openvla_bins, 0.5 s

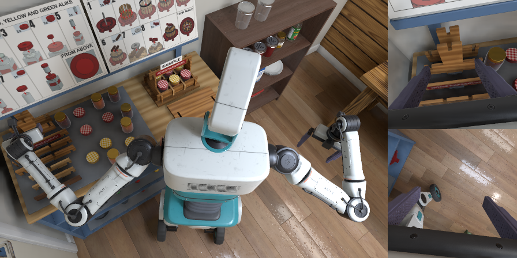R 538 103 1185, -8 47 88, 84 50 -19, 128. L -716 9 1137, -44 -23 87, 84 -44 31, 90. Base. Camera 2054, 8 -48 -88

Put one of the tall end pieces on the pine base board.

128 128 128 128 128 128 255 103 119 184 150 116 136 179 128 128 128
